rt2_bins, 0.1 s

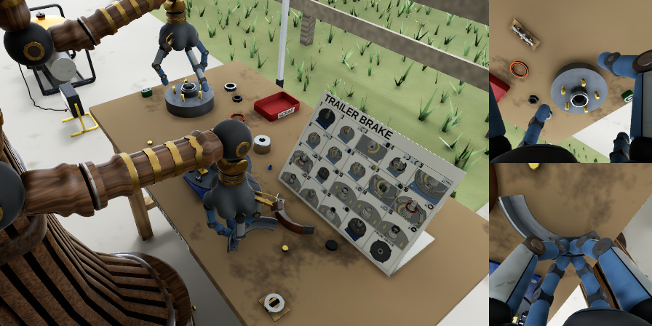R 343 -320 69, 0 0 -100, -94 34 0, 7, tips 0 -13 178, 10 -2 177, -1 13 178, -13 1 177. L 526 232 198, 0 0 -100, -100 1 0, 113, tips 0 66 179, 146 0 158, 0 -66 179, -144 0 159. Base. Camera 22 -794 797, 45 60 -66, 81 -59 0

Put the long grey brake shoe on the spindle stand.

0 128 128 130 128 128 128 255 128 129 127 126 128 126 128 127 126 129 128 127 128 128 128 128 128 128 107 128 128 128 128 128 128 128 128 128 128 128 128 128 128 128
